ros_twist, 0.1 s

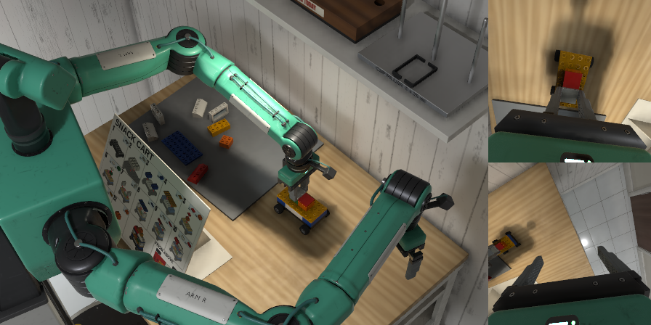R 655 -413 321, 0 0 -100, 0 -100 0, 110. L 629 -32 94, 0 0 -100, -94 -33 0, 31. Base. Camera 116 -1002 1580, 22 59 -78, 90 -42 -6

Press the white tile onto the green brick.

right_twist: {linear: {x: 0.000, y: 0.000, z: 0.000}, angular: {x: 0.00, y: 0.00, z: 0.00}}
right_gripper: {position: 0.110}
left_twist: {linear: {x: 0.004, y: 0.001, z: -0.004}, angular: {x: 0.00, y: 0.00, z: 0.00}}
left_gripper: {position: 0.000}
cmd_vel: {linear: {x: 0.000, y: 0.000}, angular: {z: 0.00}}
